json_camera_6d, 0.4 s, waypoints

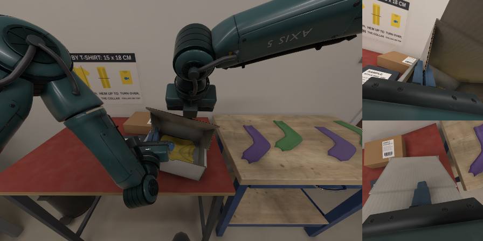R 24 -13 374, 2 42 91, 100 4 -4, 0. L -96 40 446, -3 -58 81, 100 -6 -1, 3. Base. Head 0 32. Camera 430, 0 -85 -52
{"right": {"position": [0.024, -0.013, 0.374], "rotation": [0.055, -0.906, 0.419, 0.998, 0.041, -0.043], "gripper": 0.000}, "left": {"position": [-0.096, 0.040, 0.446], "rotation": [-0.048, -0.810, -0.585, 0.998, -0.055, -0.005], "gripper": 0.003}, "base": [0.000, 0.000, 0.000], "head": [0.001, 0.551]}

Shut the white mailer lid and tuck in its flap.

{"right": {"position": [0.025, -0.007, 0.385], "rotation": [0.052, -0.915, 0.400, 0.998, 0.037, -0.045], "gripper": 0.002}, "left": {"position": [-0.096, 0.039, 0.445], "rotation": [-0.058, -0.810, -0.584, 0.998, -0.058, -0.020], "gripper": 0.003}, "base": [0.000, 0.000, 0.000], "head": [0.003, 0.553]}
